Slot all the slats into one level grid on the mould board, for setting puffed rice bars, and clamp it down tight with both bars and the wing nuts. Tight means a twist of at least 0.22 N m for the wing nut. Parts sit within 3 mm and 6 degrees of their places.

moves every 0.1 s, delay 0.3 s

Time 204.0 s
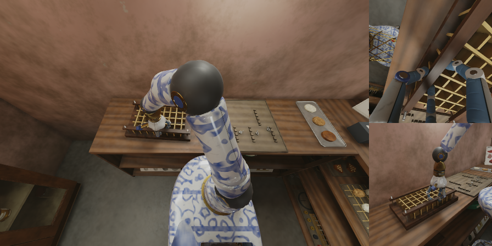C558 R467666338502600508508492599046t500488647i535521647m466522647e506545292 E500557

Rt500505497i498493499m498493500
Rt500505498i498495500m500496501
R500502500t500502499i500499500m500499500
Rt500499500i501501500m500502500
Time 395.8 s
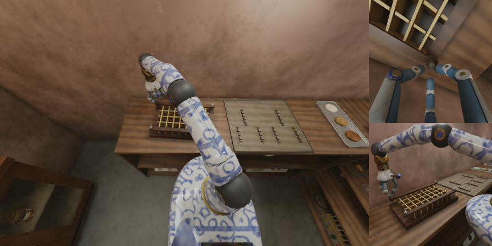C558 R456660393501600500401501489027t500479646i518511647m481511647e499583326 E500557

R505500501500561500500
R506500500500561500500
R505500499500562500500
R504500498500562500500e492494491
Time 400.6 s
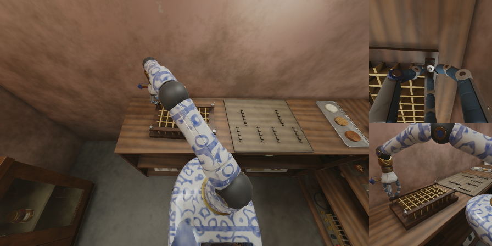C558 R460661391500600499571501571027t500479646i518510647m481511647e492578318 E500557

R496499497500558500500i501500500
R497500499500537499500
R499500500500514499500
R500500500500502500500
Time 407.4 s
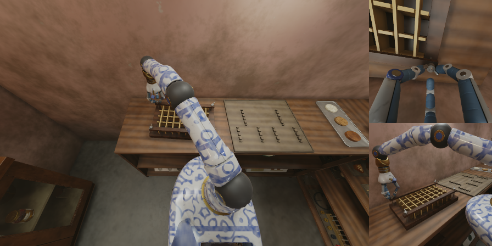C558 R457661394501600500422501562028t500478646i520511647m482511647e497583324 E500557

R503500496500561500500t500501501
R502499496500562500500i497500500
R501499495500561500500
R500500495500561500500
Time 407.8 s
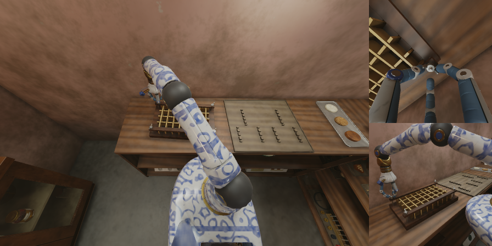C558 R459661393501600499500501600028t500478647i520510647m482511647e494580321 E500557

R499500495500560500500t500501499
R498500496500562500500i500500499
R497500496500561500500t500501499i501500500
R496500497500561499500i501500500e487505491
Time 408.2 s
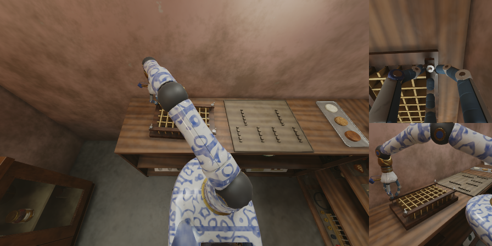C558 R460661390500600499578501563027t500478647i518511647m482511647e491579318 E500557

R496500498500562499500e487507492
R496500499500558500500e489507494
R498500499500537500500e494504496
hold
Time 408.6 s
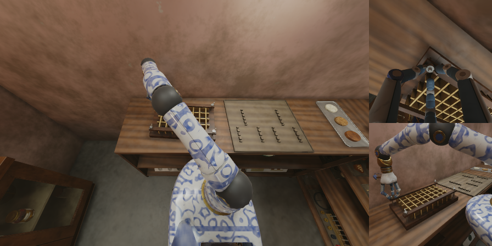C558 R459661389499600499598500479026t500479647i518510647m482511647e486581315 E500557

R500499501500502500500
hold
hold
R501500500
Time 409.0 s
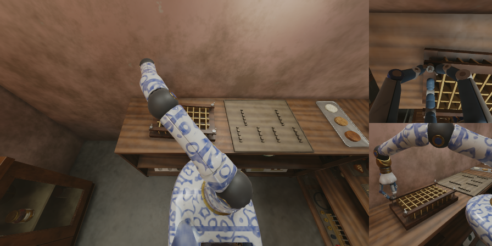C558 R458661389499600499586500449026t500479646i518510647m482511647e485582314 E500557

R501500500500496500500
R502498500500477500500
R504497501500457500500
R504495501500446500500t500499500
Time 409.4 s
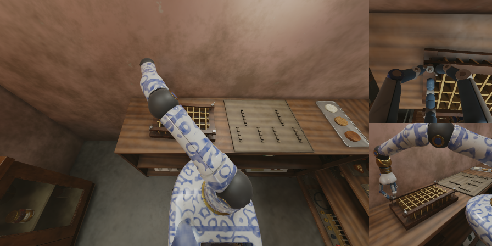C558 R458661389499600499587500451026t500479646i518510647m482511647e485582314 E500557

R504494502500443500500
R503492503500443500500
R503492504500444500500
R502494504500443500500
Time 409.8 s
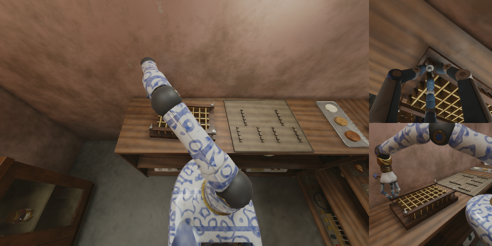C558 R459659389500600499598500520027t500478646i518510647m482511647e489579315 E500557

R501496504500444500500
R500497505500444500500
R499498505499444500500
R499500504499444500500
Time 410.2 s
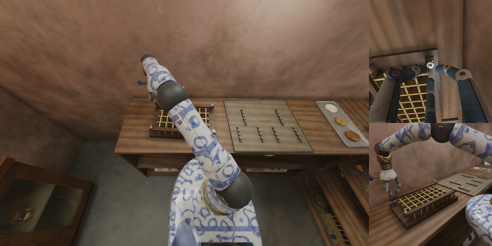C558 R460657391501600500552500585027t500478647i518510647m482511647e493578318 E500557

R498500504500443500500
R496500503500443501500
R496500502500444500500
R496501502500444500500
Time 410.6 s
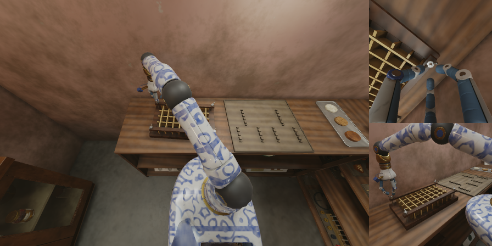C558 R459657393501600500472501596027t500478647i518510647m482511647e496580322 E500557

R495502500500443500500
R495508499500443500500e500506503
R496513499500451500500e499506502
R499512500500490500500
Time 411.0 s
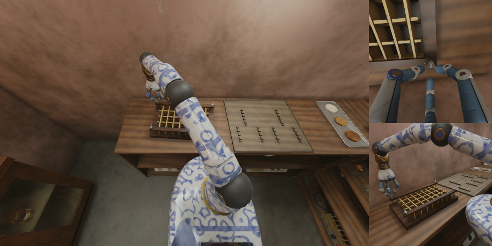C558 R457657393501600500411501545027t500478647i518510647m482511647e498582324 E500557

R503506501500535500500
R505502500500557500500
R505500500500562500500
R505499499500561500500
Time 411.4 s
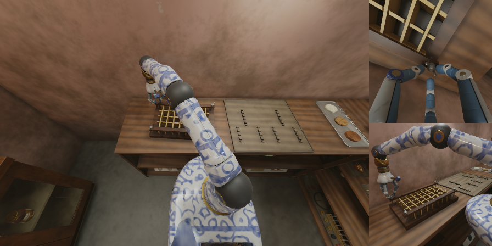C558 R457661393501600500404501530027t500478647i518510647m482511647e497584324 E500557

R505499498500561500500t500501500
R504499497500562500500
R503500496500562500500i498501499
R502500495500562500500
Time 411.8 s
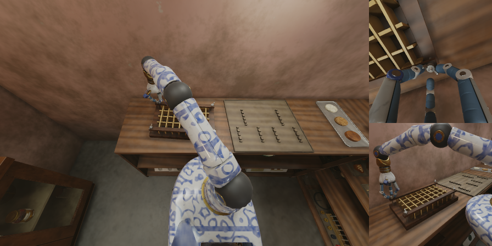C558 R459661393501600499463501593028t500478647i520510647m482511647e496582322 E500557

R500499495500561500500
R500499495500561500500t500501500
R499500495500561500500i499500500e487500489
R497500495500561500500e486502490
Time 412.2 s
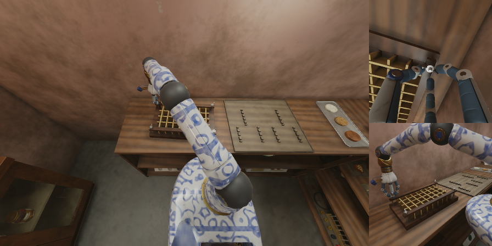C558 R460661391500600499550501586027t500478647i518511646m482511647e493579319 E500557

R496499496500561499500i500500501
R496499498500560499500
R496500499500561500500
R495500499500561500500
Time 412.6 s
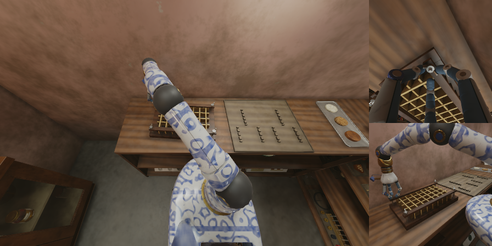C558 R459661389499600499599501516026t500479647i518511646m482511647e488580315 E500557

R496500500500554500500
R499498500500512500500t500500499
R504496500500467500500
R506494501500444500500
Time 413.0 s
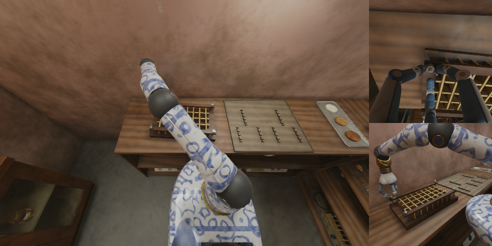C558 R457661388499600500577501436026t500480647i518511647m482511647e484582314 E500557

R505493502500439500500t500499500
R504492503500438500500t500499501
R504492504500439500500
R503494504500439500500e508498505
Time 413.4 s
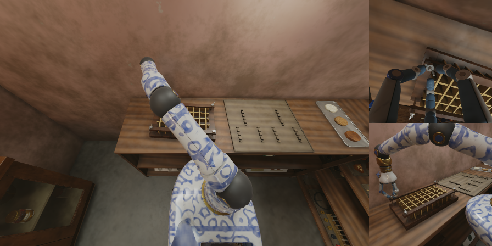C558 R459659389500600499600500494026t500479646i518511647m482511647e488579315 E500557

R502496505500439500500
R501498504500440500500
R500499505500440500500
R498500505500439500500
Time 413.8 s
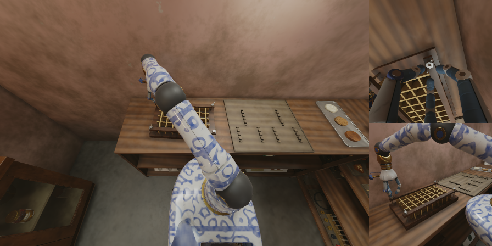C558 R460657391500600499566500575027t500478647i518511647m482511647e492578317 E500557

R498500505499439500500
R497500503499439500500
R496500502500439500500
R495500502500439500500
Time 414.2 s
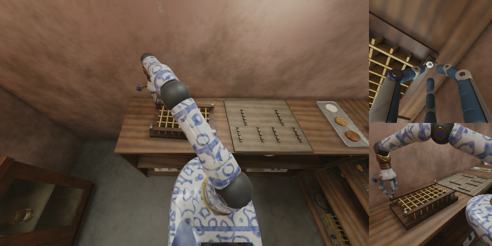C558 R459657393501600500485500599027t500478647i518511647m482511647e495580321 E500557

R495502501500440500500
R496509500500440500500
R496514498500448500500
R500512499500488500500
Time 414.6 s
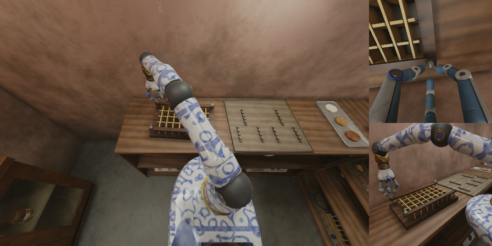C558 R457657394501600500413501550027t500478647i518511647m482511647e497582324 E500557

R503506500500533500500
R505501501500557500500
R505500500500562500500e493497494
R505499499500560500500e493496493
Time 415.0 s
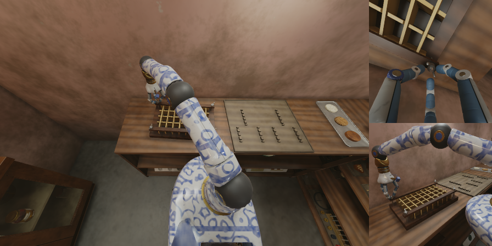C558 R457662393501600500405501531027t500478647i518511647m482511647e497583324 E500557

R504499498500561500500e494496493
R504500497500561500500i499500499e494495492
R503500496500561500500
R501499495500560500500t500501499
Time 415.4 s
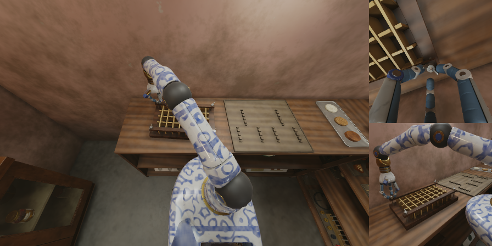C558 R459662393501600499465501594028t500478647i520511647m482511647e495582322 E500557

R501499495500561500500i498500499
R500499495501561500500
R499499495501561500500i499500500
R497499495500561500500t500502500
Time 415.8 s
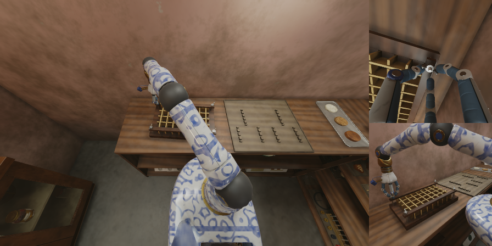C558 R460662391500600499551501586027t500478647i519511647m482511647e492580319 E500557

R497500496499557500500
R498500498500536500500
hold
R500499501500502500500
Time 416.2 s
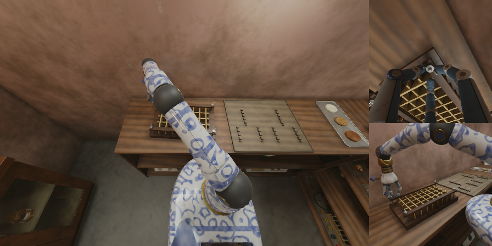C558 R459661389499600499598501518026t500479647i518511647m482511647e488579315 E500557

hold
hold
hold
R502499501500477500500
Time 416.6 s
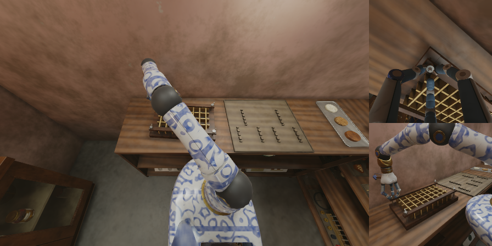C558 R459661389499600499600501505026t500479647i518511647m482511647e488580315 E500557

R503497503500454500500t500500499
R503495504500444500500
R502494504500444500500t500499500i501500500e507499505
R501492504500444500500
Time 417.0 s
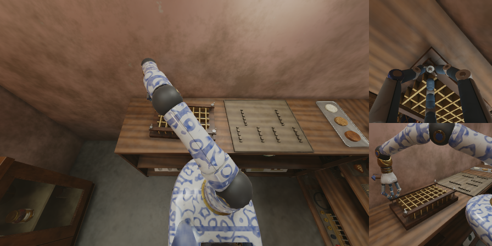C558 R460661390500600499593501537026t500480646i518511647m482511647e489579316 E500557

R500492505500444500500
R499493505500444500500
R498495505500443500500
R497498504500443500500
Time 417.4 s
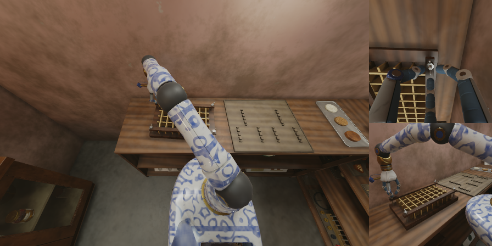C558 R460658392500600499537500593027t500479646i519511647m482511647e493579319 E500557

R497500503500443500500
R496500502500444500500
R496499501500444500500
R495499500500443500500
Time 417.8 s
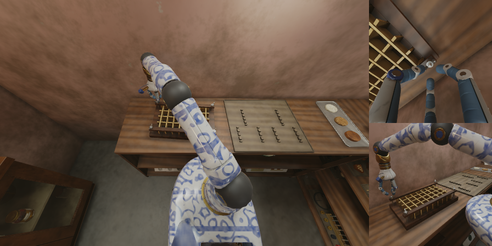C558 R458657393501600500456500590027t500479646i519511647m482511647e496580322 E500557

R495499500500443500500
R495501499500443500500
R497503498500444500500
R497508496500444500500
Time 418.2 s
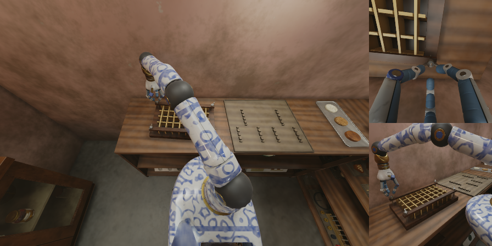C558 R456657393501600501404500528027t500479646i519511647m482511647e498582324 E500557

R497513496500447500500
R498513498500466500500
R499508500500488500500
R499503500
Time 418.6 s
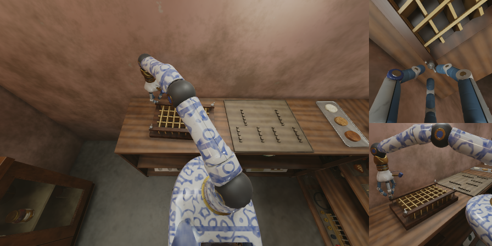C558 R455660392500600501413500450027t500479646i519511647m482511647e499583325 E500557

hold
hold
hold
R501500502500518500500t500504500i496498500m504498500
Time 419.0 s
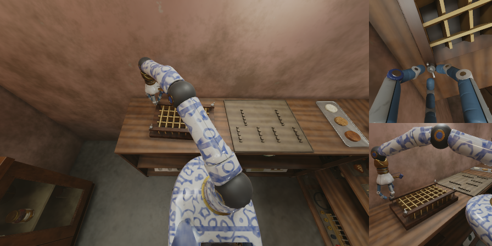C558 R455662392500600501419500441027t500479646i519511647m482511647e499584326 E500557

R502500503500536500500
R503500503500545500500t500504500i496498500m504498500e493502496
R504500502500546500500t500501500i498498499m502499499
R504499502500546499500t500504498i492495496m507496496
R505500502500546500500t500510495i484492491m513492492
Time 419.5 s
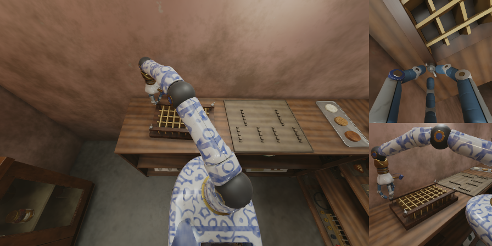C558 R455662393500600501404500471021t500482646i517510647m484509647e498585325 E500557

R505500502500545500500t500513493i480490488m516491490
R505499501500545500500m511494493
R504499500500545500500t500511495i484489490m506496497
R504498499500545500500m502499500
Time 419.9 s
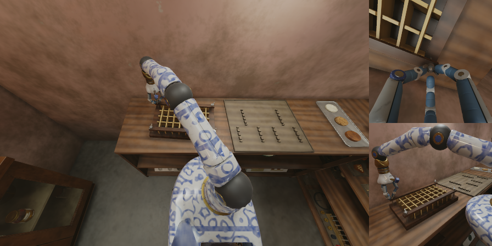C558 R457662394501600500407501537010t500485645i514509646m494504642e496584324 E500557

R504498499500545500500
R504499498500546500500i485488491m503499499
R503499497501545500500
R503499497500546500500
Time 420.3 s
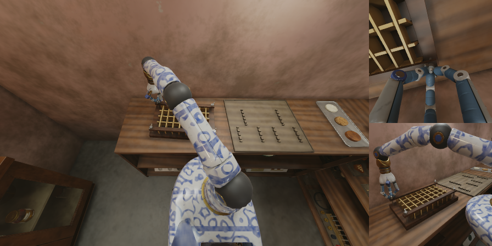C558 R459662393501600499449501586004t500486645i513508645m499500639e495583323 E500557

R502499496500545500500t500509496i486490492m501500500
R501500496500545500500t500504498i492493495m496503502
R500500496500545500500t500505498
R500500496500546500500t500503498i494494496m495503503
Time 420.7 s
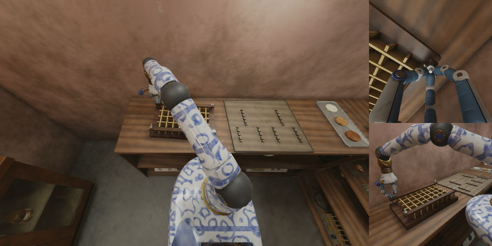C558 R460662392500600499513501599004t500486645i514508646m499500639e493580320 E500557

R499500496500546500500t500505498i491494495m498501502
R498500496500546500500t500508496i485494492m502499499
R497500497500546500500t500510495i480492490m506496496
R496500498500545500500t500510495e488504493
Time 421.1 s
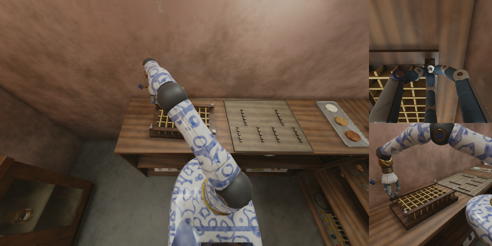C558 R460662390500600499571501571010t500486645i517507647m495503641e491579317 E500557

R496500498500545499500t500508496
R496501499500546499500t500505498
R496501499500547500500i478493489m501498499
R496501500500544500500t500504499i478495490
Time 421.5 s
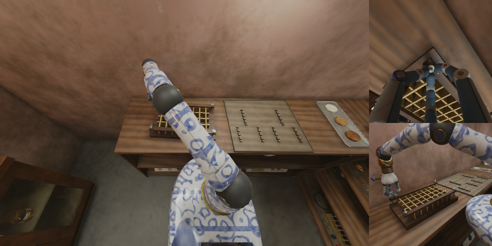C557 R459662389499600499599501513006t500490643i520506648m499502639e486580314 E500557

R497502501500534499500t500502499i478496490m499499500
R499502502500523499500t500500499i478498491m498499501
R500500501500497500500t500498500i477500491m497499501
R501500501t500497501i476502491
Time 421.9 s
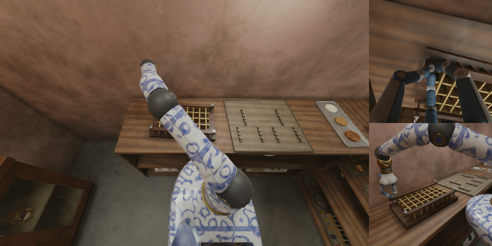C557 R457662388499600500588501452008t500491643i523505648m499503640e484582313 E500557

hold
hold
hold
R503501502499477499500i481499493
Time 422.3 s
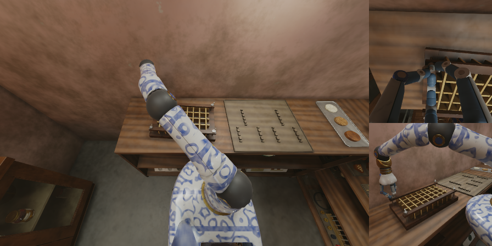C558 R457662388498600500587501451009t500491642i523505648m497504640e484581313 E500557

R506502503499454499500t500499500i493500498m500499500
R507500503500445499500i502499500m500501500
R507495503500446499500i505499501m499501500
R505487504500450500500t500500499i507500501m498502500
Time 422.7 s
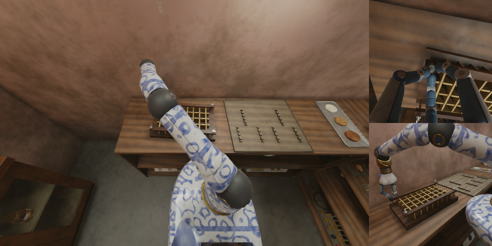C558 R458662388499600499598501481007t500490643i518508647m497504640e486581314 E500557

R504479504500458500500t500499499i505501500m497502500
R507482502500475500500t500498500
R512489499500489500500t500494502i498501499m493503503
R525496499500493500500t500493503i495502500m490504505
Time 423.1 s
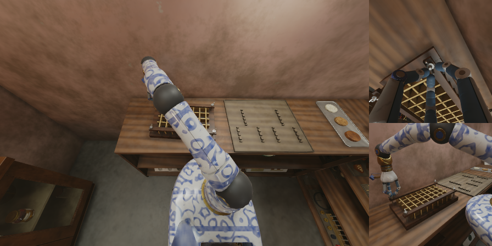C558 R460657390500600499587500550013t500489642i524507648m495505640e490577316 E500557

R537499498500492500500t500493503i495503500m490504505
R549500498499490500500i496502499m493503503e517478495
R557499497499489499500m496502502
R563498497500487499500t500498501m497501501
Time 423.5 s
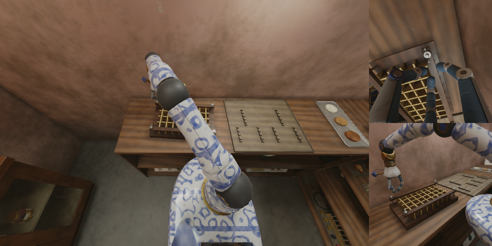C558 R470654390500600500578500563023t500482645i521509647m486509645e495570314 E500557

R566498496500486500500
R566499496500486500500
R566500497500486499500
R566500497499486499500
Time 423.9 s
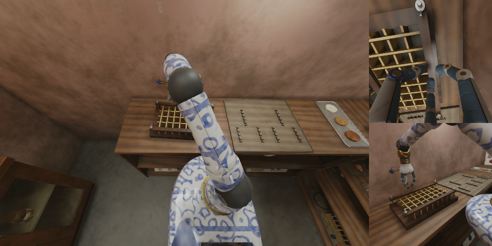C558 R495654388500600500565500576026t500479646i519510646m482511646e505561313 E500557

R566499497499487499500
R563499497500489500500
R559500497500490500500
R551501498500491499500
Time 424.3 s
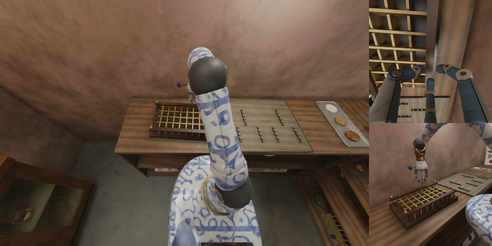C558 R523654386500600499548500588027t500479647i519510646m482511646e518555313 E500557

R542502498500492499500
R529502499500493499500e510502504
R518501499500493500500
R509502499
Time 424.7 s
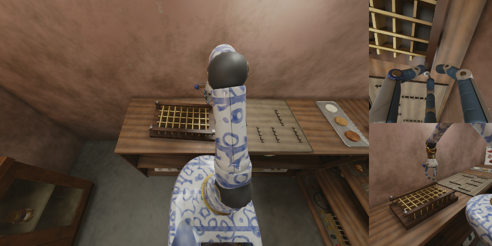C558 R545655385500600500536500593027t500479647i519510646m482511646e529554314 E500557

hold
R500501500
hold
hold
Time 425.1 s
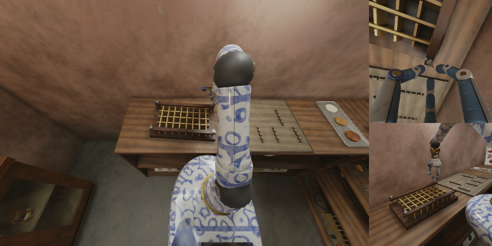C558 R550655385500600500530500595027t500479647i519510646m482511646e531554315 E500557

hold
R499503498
R499506497499500499500
R499509498
R500510499
R500512500
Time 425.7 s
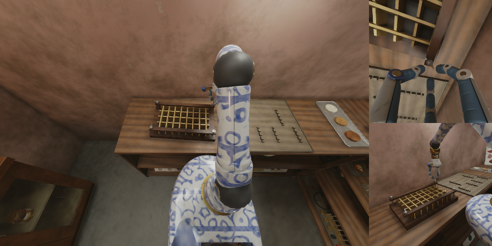C558 R550656384500600500530500595027t500479647i519510646m482511646e530554315 E500557

R500512500
R500509500
hold
hold
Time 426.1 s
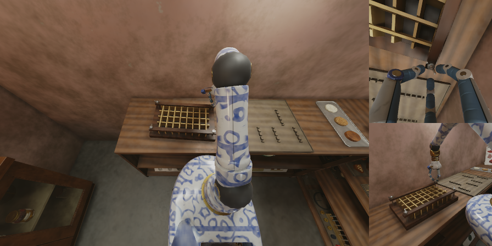C558 R550661384501600499530501595027t500479647i519510646m482511646e530556317 E500557

hold
hold
hold
R499499500
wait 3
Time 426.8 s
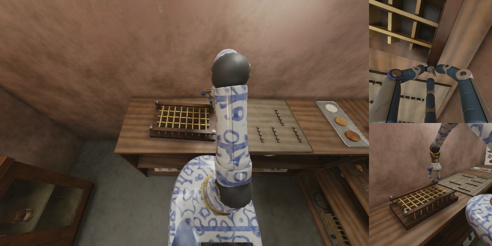C558 R550663384501600499530501595027t500479647i519510646m482511646e530556318 E500557

R500500497500519501500t500505500i496499500m504498500
R501501495501538501500
R500501495500546500500t500505500i496498500m504498500
R499500495500547500500t500501499i498499499m502499499
